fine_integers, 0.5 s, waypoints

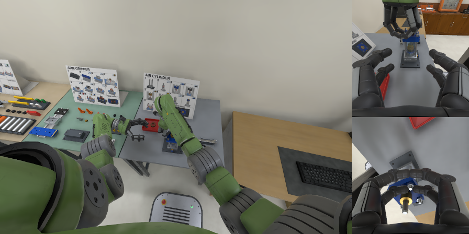R 490 121 148, 0 0 -100, 90 -44 0, 0, tips 19 -6 129, 18 5 129, -18 12 131, -18 -12 130. L 461 259 160, 0 -97 -26, -100 0 0, 72, tips 18 44 147, 18 -44 147, -18 -43 147, -18 44 146. Base. Camera 106 13 843, 58 8 -81, 14 -99 0
49012,12080,14771,-26608,-16676,34,0,1854,-609,12938,1842,476,12950,-1842,1169,13069,-1842,-1192,13027,46126,25873,15954,13970,-13974,10752,7223,1842,4401,14658,1842,-4421,14673,-1842,-4340,14689,-1842,4434,14637,0,0,0

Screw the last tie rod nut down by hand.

49760,11357,14727,-30205,-8604,15,0,1852,1178,11461,1842,-2294,10472,-1842,-1925,10471,-1842,1813,10529,46113,25866,15956,13971,-13974,10751,7192,1842,4387,14658,1842,-4432,14673,-1842,-4372,14690,-1842,4394,14716,-1,4,2
